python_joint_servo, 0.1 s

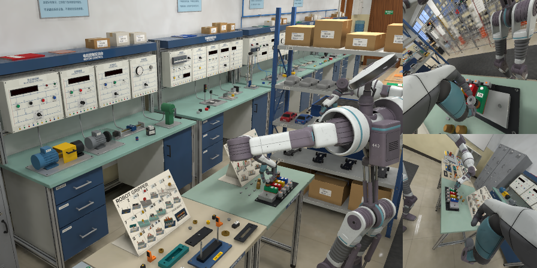R joints 108 74 -96 97 125 -72 -62, 597 -401 384, 0 0 -100, 17 99 0, 22, tips 24 29 133, 25 88 135, 9 54 92. L joints 80 61 -96 108 112 -58 -77, 493 209 111, 0 -1 -100, 35 94 -1, 13, tips 20 -34 153, 25 -81 155, 9 -54 87. Torso joints 558. Base. Camera -1105 1653 1169, 81 -49 -34, -52 -86 0
right.servo_j([1.884, 1.289, -1.683, 1.699, 2.178, -1.255, -1.077])
right.gripper.move(0.022)
right.move_thumb(0.024, 0.029, 0.133)
right.move_index(0.025, 0.088, 0.135)
right.move_middle(0.009, 0.054, 0.092)
left.servo_j([1.397, 1.058, -1.670, 1.887, 1.953, -1.005, -1.347])
left.gripper.move(0.013)
left.move_thumb(0.020, -0.034, 0.153)
left.move_index(0.025, -0.081, 0.155)
left.move_middle(0.009, -0.054, 0.087)
torso.move(0.558)
base.move(0.000, 0.000, 0.000)

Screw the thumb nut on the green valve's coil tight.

right.move_thumb(0.025, 0.029, 0.133)
left.gripper.move(0.000)
left.move_thumb(0.023, -0.049, 0.151)
left.move_index(0.025, -0.066, 0.152)
